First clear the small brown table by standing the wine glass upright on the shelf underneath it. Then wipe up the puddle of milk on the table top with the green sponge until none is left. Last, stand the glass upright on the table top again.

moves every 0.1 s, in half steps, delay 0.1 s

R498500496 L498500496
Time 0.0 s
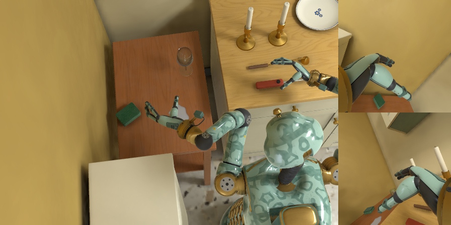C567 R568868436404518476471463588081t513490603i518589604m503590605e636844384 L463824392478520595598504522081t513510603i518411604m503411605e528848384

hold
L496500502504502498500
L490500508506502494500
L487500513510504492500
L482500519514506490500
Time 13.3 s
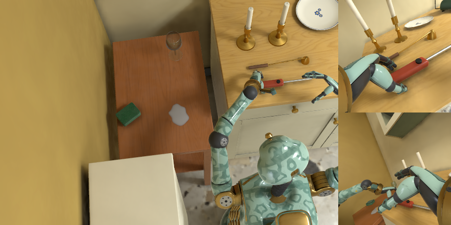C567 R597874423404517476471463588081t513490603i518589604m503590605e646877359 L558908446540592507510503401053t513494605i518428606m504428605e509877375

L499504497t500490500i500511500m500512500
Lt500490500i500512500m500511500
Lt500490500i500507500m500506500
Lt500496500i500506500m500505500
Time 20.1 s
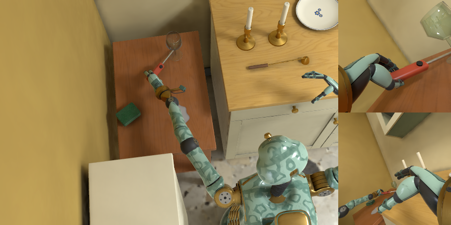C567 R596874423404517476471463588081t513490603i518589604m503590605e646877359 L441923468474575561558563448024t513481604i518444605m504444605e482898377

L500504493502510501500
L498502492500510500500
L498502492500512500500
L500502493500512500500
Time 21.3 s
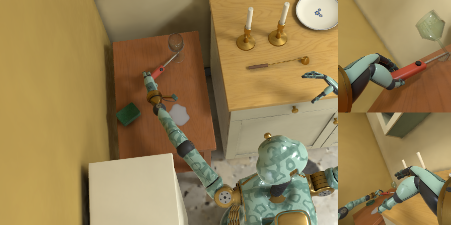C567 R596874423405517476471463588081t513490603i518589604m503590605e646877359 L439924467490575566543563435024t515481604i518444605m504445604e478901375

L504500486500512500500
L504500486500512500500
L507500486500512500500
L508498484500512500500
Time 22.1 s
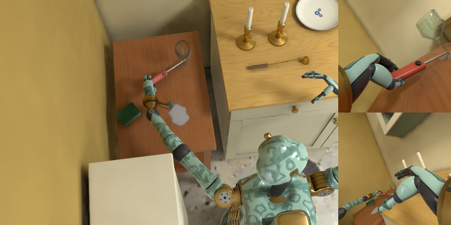C567 R596874423405517476471463588081t513490603i518589604m503590605e646877359 L440925463501575566531563429024t515481604i518444605m503444604e474901371

L509500487500508500500
hold
L504498493t499474491i500518494
hold
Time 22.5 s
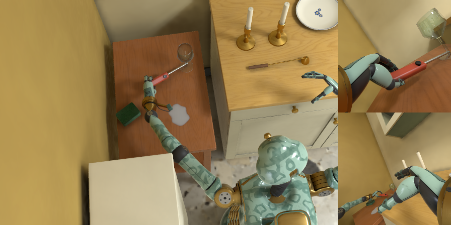C567 R596874423405518476471463588081t513490603i518589604m503590605e646877359 L441925461504575566528563427024t514480604i517444605m503444605e473901369

hold
Lt499475491m501506498
hold
Lt499476492i499517494
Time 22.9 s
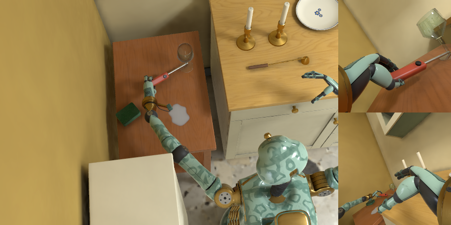C567 R596874423405518476471463588081t513490603i518589604m503590605e646877359 L441924461504575566528563427024t514480604i518443605m503444605e473900369

L506500494
hold
hold
hold
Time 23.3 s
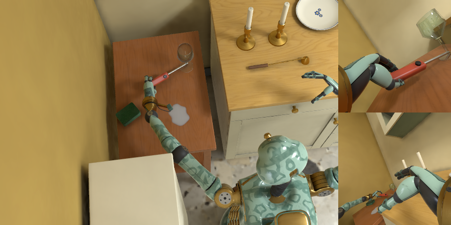C567 R596874423405518476471463588081t513490603i518589604m503590605e646877359 L441925461504575566528563427024t514480604i516443605m504444605e473900369

L506500492500504500500t499475491
L511500488500508500500
L512500486500510500500
L510498485500510500500t499474491i501518494
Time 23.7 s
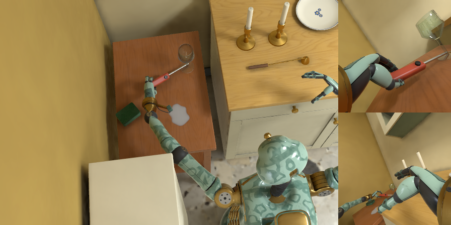C567 R596874423405518476471463588081t513490603i518589604m503590605e646877359 L442925460507575566525563427024t513480604i516443605m504444605e472900368

L510498485500510500500
L509498487500508500500
L500490486499500502500
L490480486498494503500
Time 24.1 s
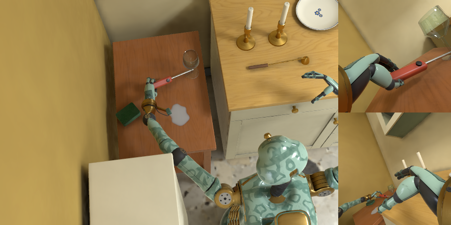C567 R596874423405518476471463588081t513490603i518589604m503590605e646877359 L443924458511575566521563425024t512480604i518444605m504443605e471899366

L481472485496492507500
L478468483494494508500
L477466480489494509500t503476492m500509497
L481464478484494509500
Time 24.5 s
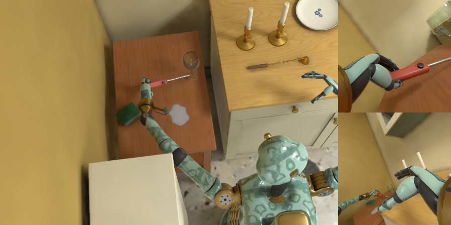C567 R596874423405517476471463588081t513490603i518589604m503590605e646877359 L438918455503577563522561424024t509480604i519444605m504442606e471896365

L488464471482494505500
L493466464479492498500
L498470460479490496500t506476492i498516494
L502472461479488496500
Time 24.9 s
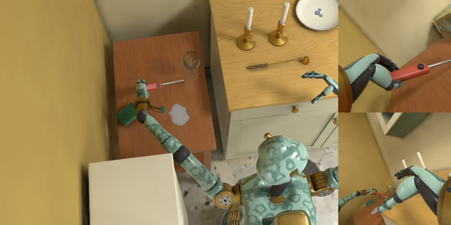C567 R596874423405518476471463588081t513490603i518589604m503590605e646877359 L434911448499586551525550417024t509480604i519444605m504442606e474890366

L502474461479488496500
L507474461478488493500
L516468458478488490500
L530460458479490488500
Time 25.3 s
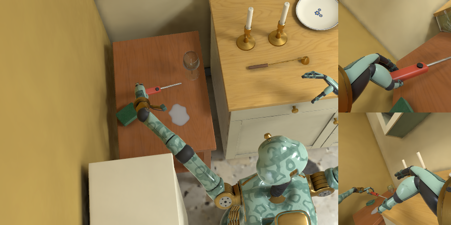C567 R596874423405517476471463588081t513490603i518589604m503590605e646877359 L435905440499593536535534413024t511480604i517444605m504443605e478884364

L555452467484494485500t505475491i500517494
L576448479489498483500
L589448492498504484500
L596452504506508484500
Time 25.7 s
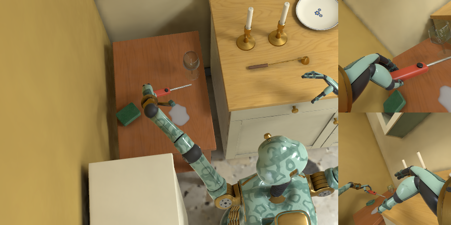C567 R596874423405517476471463588081t513490603i518589604m503590605e646877359 L448895434508596526542520411024t512480604i517444605m504443605e485875362

L596456511511510483500e549466492
L595460515513510484500e546472492
L595464520514512486500e539480492
L597468521514514486500e537486495
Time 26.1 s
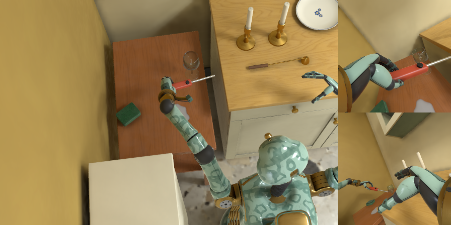C567 R596874423405517476471463588081t513490603i518589604m503590605e646877359 L469885437521592532538523410024t512480604i518444605m504443605e496866358

L598474519512514486500
L600480516511516488500
L601488514508518488500
L600494511504518491500
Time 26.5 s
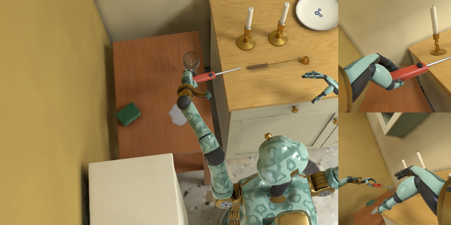C567 R596874423404517476471463588081t513490603i518589604m503590605e646877359 L489880441532588537531527409024t512480604i518444605m504443605e505863356

L600502509500518493500
L600510509497520493500
L599522506494522494500t505475491
L599530503491522496500
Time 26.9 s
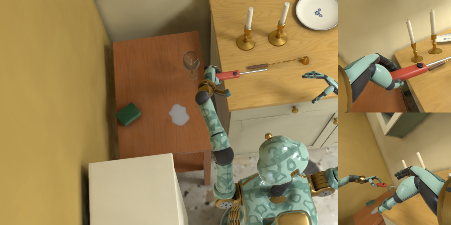C567 R597874423404517476471463588081t513490603i518589604m503590605e646877359 L515881443542586530518525405024t512480604i518444605m504443605e512862356

L598536500489522498500
L595538501489522498500
L594540503487518494500e537522532
L592540506486512493500e537526534
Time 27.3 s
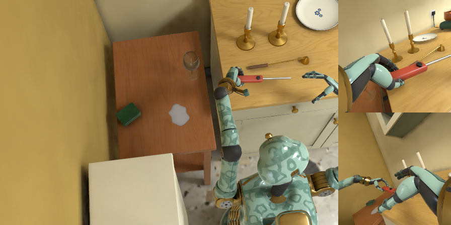C567 R597874423404517476471463588081t513490603i518589604m503590605e646877359 L538889443547587516502516401024t514480604i518444605m504444605e519864359

L582536506487506491500e525526531
L568528506489500488500e514522526
L543518504493496488500e507516519
L519510503497496493500
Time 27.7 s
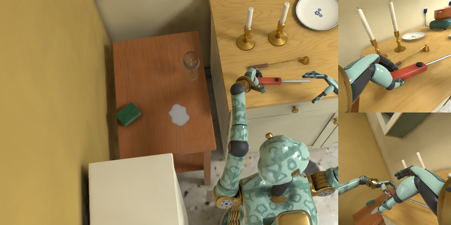C567 R597874423404517476471463588081t513490603i518589604m503590605e646877359 L556896445553585506500506400024t514480604i518444605m504444605e526868364

L507504500498498496500
hold
L498500496501500498500
hold
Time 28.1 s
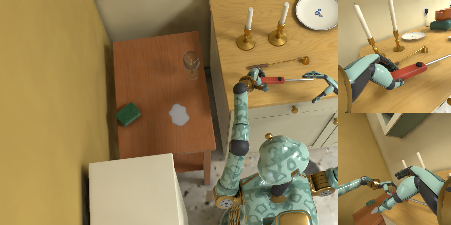C567 R597874423404517476471463588081t513490603i518589604m503590605e646877359 L557897445555583505502505400024t514480604i518444605m504444605e526870365

Lt502475491
hold
hold
L497500498
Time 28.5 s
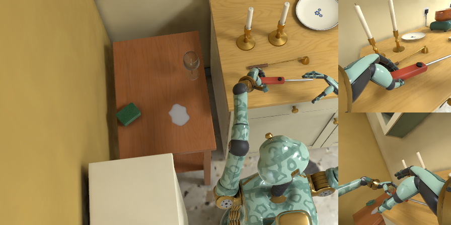C567 R597874423404517476471463588081t513490603i518589604m503590605e646877359 L557897445555583505502505400024t514480604i518444605m504444605e526869365

L492500497
L492502497
hold
hold
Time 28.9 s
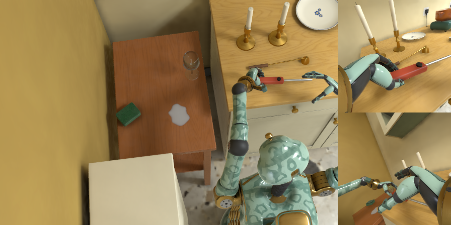C567 R597874423404517476471463588081t513490603i518589604m503590605e646877359 L557897446555583505502505400024t514480604i518444605m504444605e526869365

hold
L499506497499496497500
L499516497501494496500t501475491
L501530498501494491500e487498501
